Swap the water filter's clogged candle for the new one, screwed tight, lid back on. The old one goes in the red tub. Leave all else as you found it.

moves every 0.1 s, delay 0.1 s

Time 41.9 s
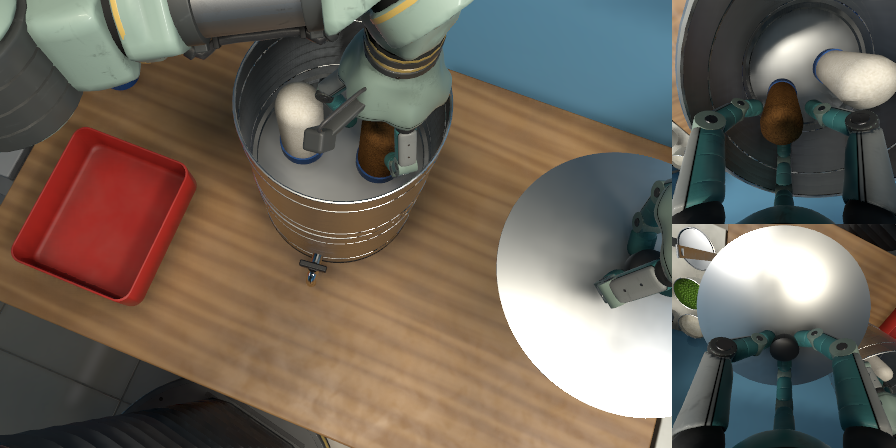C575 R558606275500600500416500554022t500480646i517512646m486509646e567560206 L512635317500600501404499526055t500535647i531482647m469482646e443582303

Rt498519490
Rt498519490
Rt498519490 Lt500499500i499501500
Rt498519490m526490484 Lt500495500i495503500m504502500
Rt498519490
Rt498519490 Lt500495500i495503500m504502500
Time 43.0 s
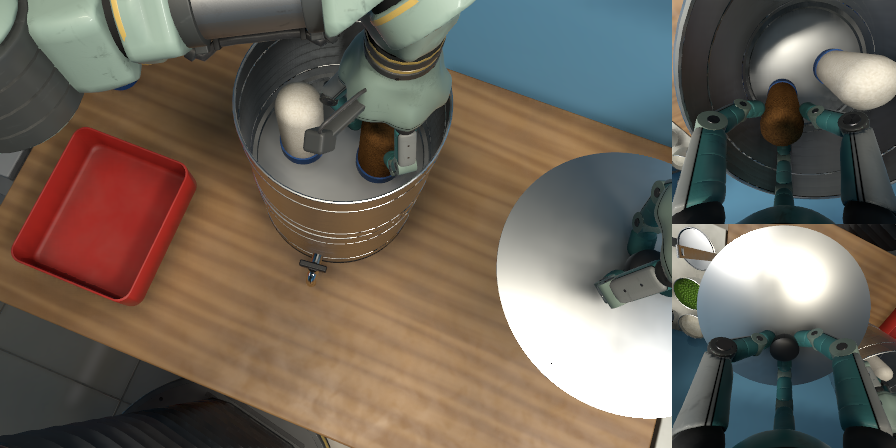C575 R558606275500600500416500554022t500480646i517512646m486509646e567560206 L512635317500600501404499526045t500528647i528484646m473484647e443582303

Rt498519490 Lt500479490i471517485m528516485
Rt498519490 Lm527515486
Rt498519490 Lt500480491
Rt498519490
Rt498519490
Rt498519490
Rt498519490
Rt498519490
Rt498519490
Rt498519490 L498497500
Rt498519490 L498496500
Rt498519490
Rt498519490 L498495499
Rt498519490
Rt498519490 L498494499
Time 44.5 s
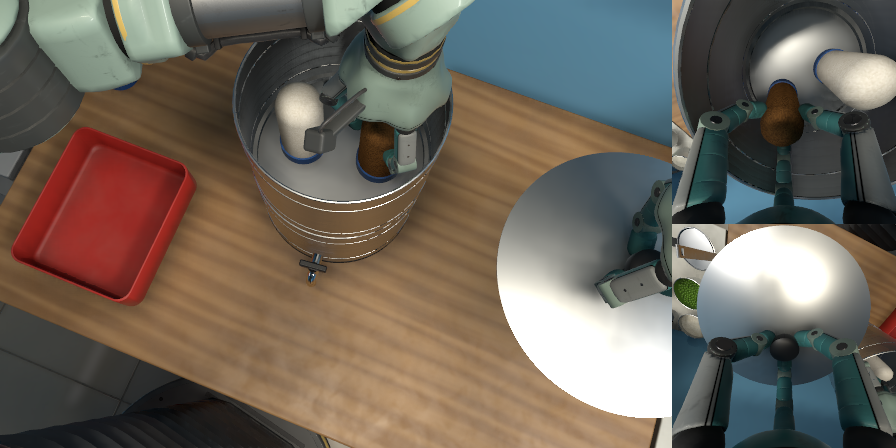C575 R558606276500600500416500554022t500480646i517512646m486509646e567560206 L512635317500600501404499526043t500527646i527485646m474485646e443582303

Rt498519490 L498498499
Rt498519490
Rt498519490
Rt498519490 Li472515486m527514486
Rt498519490
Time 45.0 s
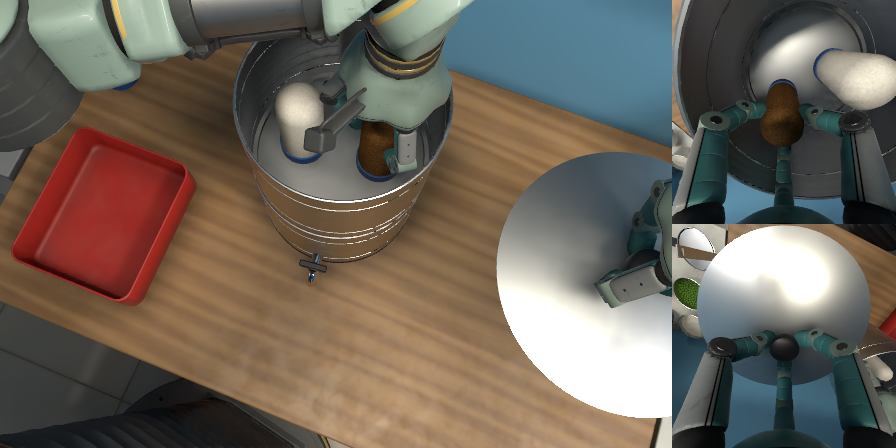C575 R558606275500600500416500554022t500480646i517512646m486509646e567559206 L512636317500600501404500526043t500527646i526485646m474485646e443582303

Rt498519490
Rt498519490 Lt500490496i485508494m514508494
Rt498519490 Lt500501500i500501500m501500500
Rt498519490 Lt500502500i501499500m499499500
Rt498519490 Lt500502500i502499500m498499500
Rt498519490 Lt500503500i503498500m498498500
Rt498519490 Lm498499500
Rt498519490i471485479 Lm498499500
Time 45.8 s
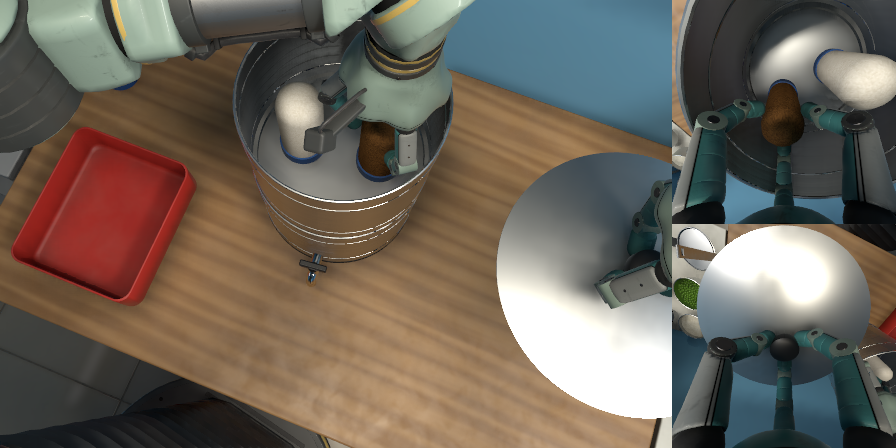C575 R558606275500600500416500554022t500480646i517512646m486509646e567560206 L512635317500600501404499526050t500531646i529483647m471483646e443582303

Rt498519490 Lt500502500m499500500
Rt498519490 L498496499t500503500
Rt498519490 L498491499
Rt498519491 L499486499t500496500i496502500m504502500
Rt498519491 L499483499t500496500
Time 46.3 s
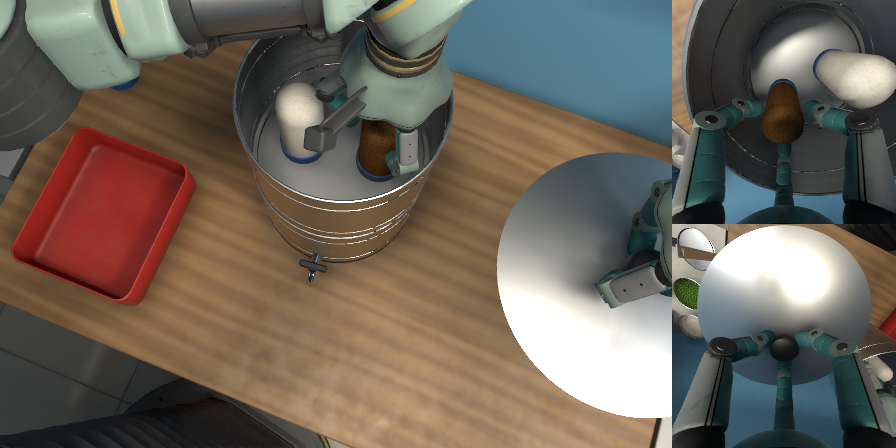C575 R558606275500600500416500554022t500480646i517512646m486509646e567560206 L512634317500600501404499526054t500535646i530483647m469483647e443581303

Rt498519490 L499483499i496502500m504502500
Rt498519490i471485480 L499483499t500496500i496503500m504502500
Rt498519490 L499483499500503500500t500498500i497502499m503501499
Rt498519490 L499483499500509499500t500494498i492505497m508505497
